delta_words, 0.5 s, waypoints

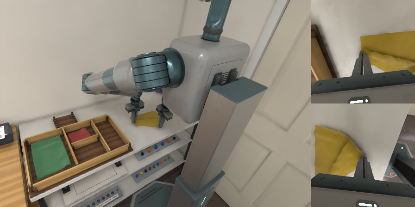R 140 851 968, -6 100 7, 63 9 -77, 3. L -61 845 984, 0 100 0, 82 0 57, 4. Base. Camera 855, 7 56 83, 99 -12 0

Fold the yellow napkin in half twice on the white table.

R left 1 down 2 away 2 tipaway 0 close 3 L away 1 tipaway 0 close 4
